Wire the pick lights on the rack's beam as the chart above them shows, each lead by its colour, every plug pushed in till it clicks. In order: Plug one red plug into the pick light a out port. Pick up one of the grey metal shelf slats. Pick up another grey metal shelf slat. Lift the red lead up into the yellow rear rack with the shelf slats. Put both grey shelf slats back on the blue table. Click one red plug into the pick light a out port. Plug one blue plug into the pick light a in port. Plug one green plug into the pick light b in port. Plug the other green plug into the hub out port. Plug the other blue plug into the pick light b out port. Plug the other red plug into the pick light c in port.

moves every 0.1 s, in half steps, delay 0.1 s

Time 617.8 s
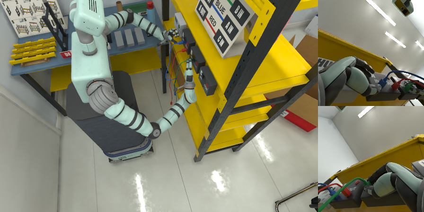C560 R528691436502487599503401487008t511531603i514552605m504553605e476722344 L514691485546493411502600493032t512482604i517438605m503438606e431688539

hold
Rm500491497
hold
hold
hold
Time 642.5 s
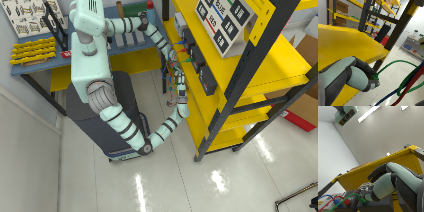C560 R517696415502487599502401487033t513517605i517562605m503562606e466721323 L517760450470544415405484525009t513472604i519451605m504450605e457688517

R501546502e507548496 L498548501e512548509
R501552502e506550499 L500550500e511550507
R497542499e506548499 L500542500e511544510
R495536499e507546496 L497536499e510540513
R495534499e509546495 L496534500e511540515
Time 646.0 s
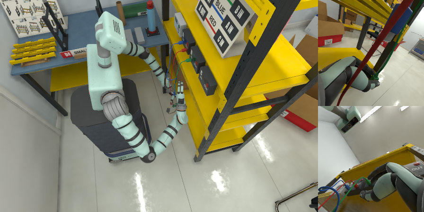C560 R517716415502487599502401487033t513517605i517562605m503562606e469745320 L512815436484542411402485511009t513471604i517450606m504450605e453741507

L465498500500508500500
L458500508498508501500
L456500516497508502500
L459498521498510504500
L467496524498508504500
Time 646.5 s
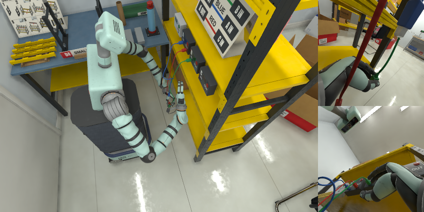C560 R517716415502487599502401487033t513517605i517562605m503562606e469745320 L502816438477541412403485518009t513472604i519451606m504450605e450741512

L476494526499506503500
L480494533
L483494538
L485496539499502503500
L486496540
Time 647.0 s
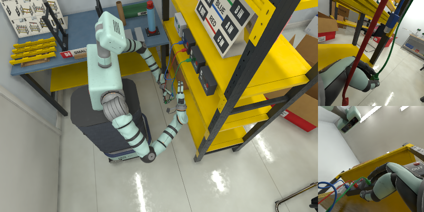C560 R517716415502487599502401487033t513517605i517562605m503562606e469745320 L496815447473541413404483522009t513472604i519451606m504450605e447738518

L489492541502502499500
L494488541502500499500
L498488536502498499500
L502488531
L503490526502500499500
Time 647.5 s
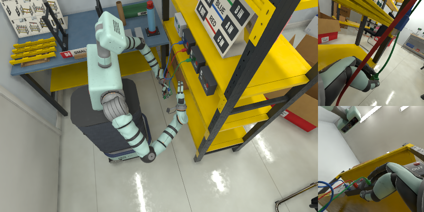C560 R517716415502487599502401487033t513517605i517562605m503562606e469745320 L494814457473542413404483521009t513472604i519451606m504450605e445733524

L502492520
L500494512
L500496504
hold
hold
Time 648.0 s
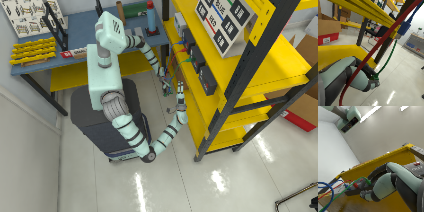C560 R517716415502487599502401487033t513517605i517562605m503562606e469745320 L495813461473542413404483521009t513472604i519451606m504450605e445731526

hold
hold
hold
hold
hold
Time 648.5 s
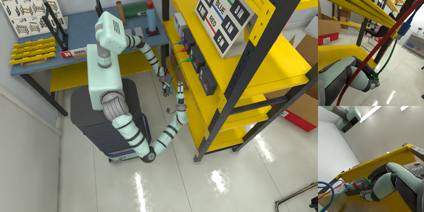C560 R517716415502487599502401487033t513517605i517562605m503562606e469745320 L495813461473542413404483521009t513472604i519451606m504450605e445731526

hold
hold
hold
L493502492
L487508486503500501500
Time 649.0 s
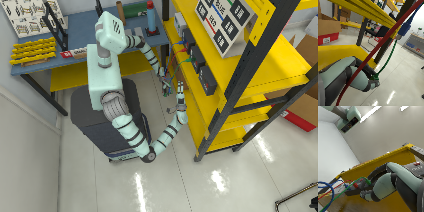C560 R517716415502487599502401487033t513517605i517562605m503562606e469745320 L495813461473542413404483521009t513472604i519451606m504450605e445731526

L483514482504502502500
L480516482502504503500
L480514486501504502500
L483510491501504502500
L485504497501504502500
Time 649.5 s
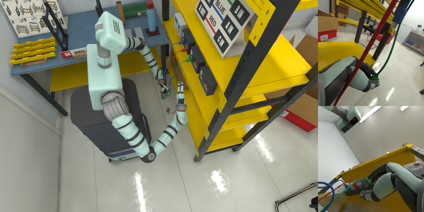C560 R517716415502487599502401487033t513517605i517562605m503562606e469745320 L490817457470543415405481524009t513472604i519451606m504450605e445734524

L487500501503504501500
L486498508504502502500
L485494518
L486492527499500503500
L487490533499502503500
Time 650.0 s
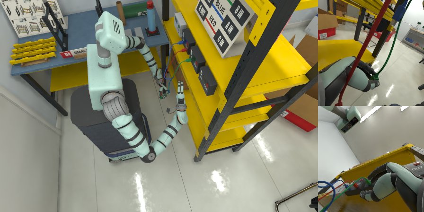C560 R517716415502487599502401487033t513517605i517562605m503562606e469745320 L487818460468544416406478525009t513472604i519451606m504450605e444733526

L489490529
L493492523
L495496512
hold
hold
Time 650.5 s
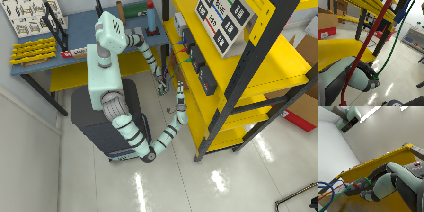C560 R517716415502487599502401487033t513517605i517562605m503562606e469745320 L485817466466544417406477526009t513472604i519451606m504450605e443730529

hold
hold
hold
hold
hold
